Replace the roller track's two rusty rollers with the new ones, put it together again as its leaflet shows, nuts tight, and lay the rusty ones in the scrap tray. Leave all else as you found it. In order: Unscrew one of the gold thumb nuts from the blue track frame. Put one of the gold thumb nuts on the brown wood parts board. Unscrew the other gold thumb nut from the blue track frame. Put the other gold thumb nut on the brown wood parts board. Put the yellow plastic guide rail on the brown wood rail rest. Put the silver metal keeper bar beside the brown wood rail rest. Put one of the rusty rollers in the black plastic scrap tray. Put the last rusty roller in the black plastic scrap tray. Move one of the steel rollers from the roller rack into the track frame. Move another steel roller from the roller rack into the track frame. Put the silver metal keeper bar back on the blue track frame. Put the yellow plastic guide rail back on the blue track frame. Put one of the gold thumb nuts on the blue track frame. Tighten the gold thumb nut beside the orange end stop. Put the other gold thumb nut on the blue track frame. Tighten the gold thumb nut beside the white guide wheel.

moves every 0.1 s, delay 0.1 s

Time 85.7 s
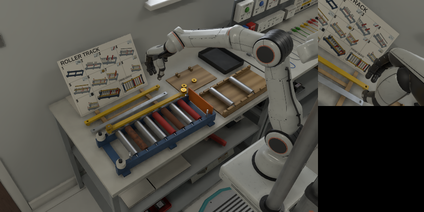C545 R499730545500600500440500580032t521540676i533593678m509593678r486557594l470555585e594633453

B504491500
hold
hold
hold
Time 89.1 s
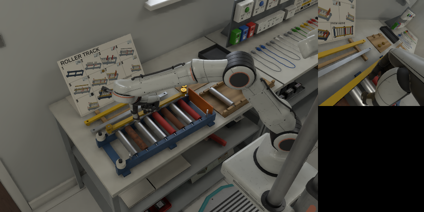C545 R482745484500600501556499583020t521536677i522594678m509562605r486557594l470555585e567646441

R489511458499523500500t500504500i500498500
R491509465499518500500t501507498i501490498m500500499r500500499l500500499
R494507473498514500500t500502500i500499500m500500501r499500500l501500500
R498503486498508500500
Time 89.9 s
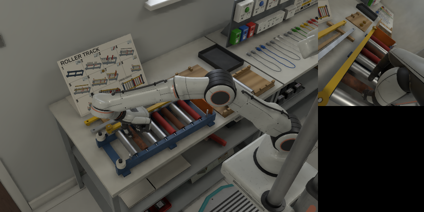C545 R476749465500600501581499558014t521542677i522591678m509562606r486557594l470555585e552661437

hold
R501513500
R500526500
R500524500
R500512499
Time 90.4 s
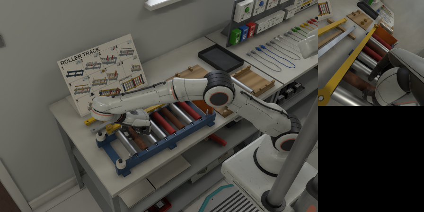C545 R476755465501600501581499559014t521542677i522591678m509562606r486557594l470555585e551663437

R501504499499500501500
Rt500504499i500494499m500500499
R501503500t501514496i502483495m500500496r500501497l500500497
Rt502525492i504474491m500499495r500500496l500500496
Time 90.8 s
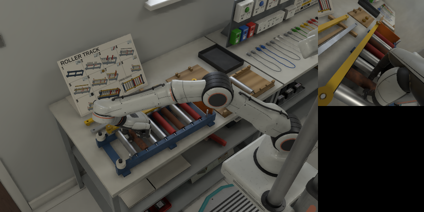C545 R476758465500600500581500558012t521544676i521592678m509562606r486557594l470555585e550663437

Rt503528491i505470490m500500495r500500496l501500496
Ri505471490m500500495r500500496l501501496
Rm500500495r500500496l501501496
Rm500500496r500500496
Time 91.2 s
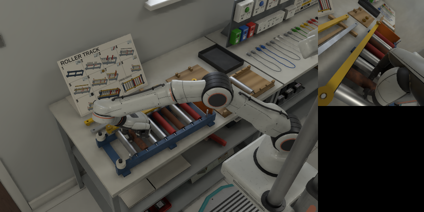C545 R476758465500600500581500558010t521545676i521591678m509562600r486557589l470556580e550663437

Rm500500496r499501496l500501497
Rm500500496r499501496l500501497
R502501500m500500496r500501496l500501497
R501498501497500498500m500500496r500501497l500501497
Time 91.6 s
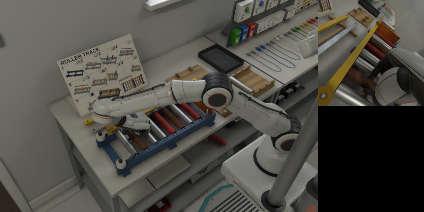C545 R476758465500600500581500558010t521545676i522591678m509562594r486558584l470557576e550663437

R500494502495500496500
R499491503493500495500m500501497r499502498l500501498
R500489503492500494500
R500491503492500494500
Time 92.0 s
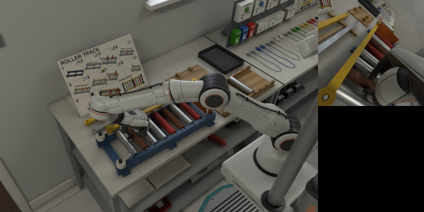C545 R475757466505600493581500558011t521545676i522591678m510563590r486559581l469559573e548667439

R500493502493500496500m500501500r500502499
R502495499496500498500
R505497496
R506498494
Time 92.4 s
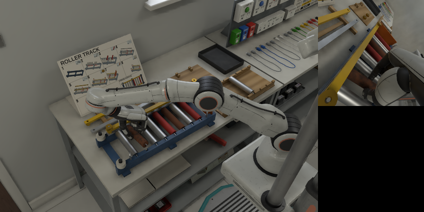C545 R476754466511598484581500558011t521545676i522591678m510564589r486561579l469559572e546672442

R505498494
R504498495
R504496495
R504493495
